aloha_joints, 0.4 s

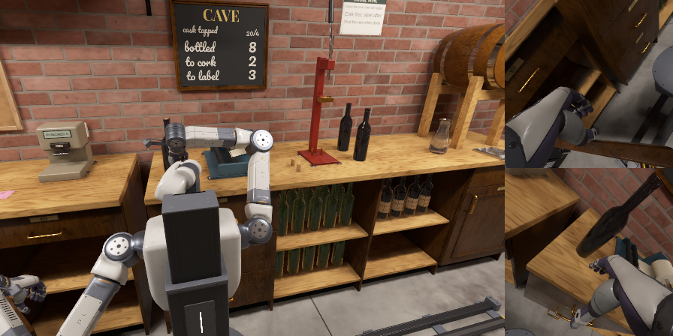R joints 141 14 -81 101 -74 99 -90, 364 42 1007, 0 0 -100, 100 0 0, 96, tips 15 -12 123, 21 106 124, 4 106 125, -13 107 122, -28 104 102. L joints -55 26 100 120 106 -106 -51, 93 532 704, 1 2 -100, -92 40 0, 31, tips 15 -24 125, 21 -70 125, 4 -70 125, -12 -70 122, -28 -73 109. Torso joints 380. Base. Camera -723 4 1480, 89 -24 -39, -25 -97 1
[-0.952, 0.454, 1.751, 2.092, 1.853, -1.857, -0.885, 0.32, 0.015, -0.024, 0.125, 0.021, -0.070, 0.125, 0.004, -0.070, 0.125, -0.012, -0.070, 0.122, -0.028, -0.073, 0.109, 2.463, 0.242, -1.410, 1.764, -1.290, 1.735, -1.576, 1.00, 0.015, -0.012, 0.123, 0.021, 0.106, 0.124, 0.004, 0.106, 0.125, -0.013, 0.107, 0.122, -0.028, 0.104, 0.102, 0.380, 0.000, 0.000, 0.000]

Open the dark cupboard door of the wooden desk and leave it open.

[-0.982, 0.433, 1.856, 1.886, 1.718, -1.823, -0.979, 0.33, 0.015, -0.024, 0.125, 0.021, -0.070, 0.125, 0.004, -0.070, 0.125, -0.013, -0.071, 0.122, -0.028, -0.073, 0.109, 2.463, 0.242, -1.411, 1.764, -1.290, 1.735, -1.576, 1.00, 0.015, -0.012, 0.123, 0.021, 0.106, 0.124, 0.004, 0.106, 0.125, -0.013, 0.107, 0.122, -0.028, 0.104, 0.102, 0.380, 0.000, 0.000, 0.000]
